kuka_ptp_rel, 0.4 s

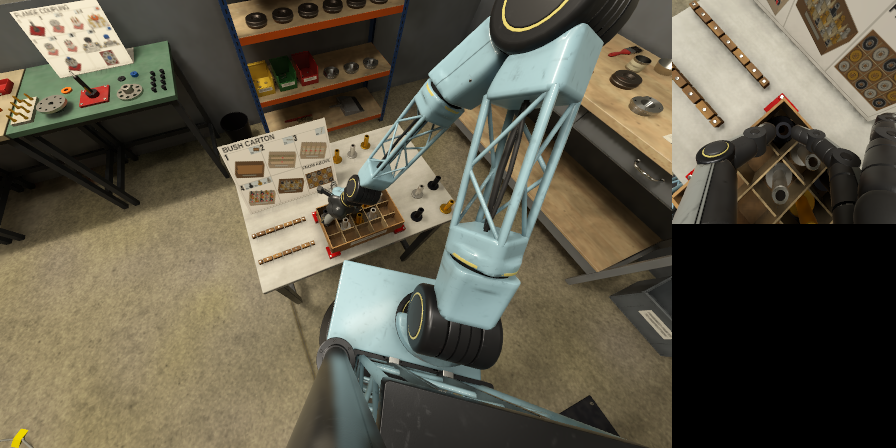R joints 0 42 38 142 12 -17 23, 416 346 87, 13 45 -88, 98 -18 5, 18, tips 0 -22 175, 30 120 161, 0 19 177, -30 127 155. Torso joints 558. Base. Head 13 65. Camera -1 217 887, 42 9 -90, 22 -98 0

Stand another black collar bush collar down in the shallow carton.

PTP_REL {A1 -0.23, A2 1.35, A3 -0.38, A4 0.01, A5 -0.04, A6 -1.26, A7 -0.60}
GRIP(2.9)
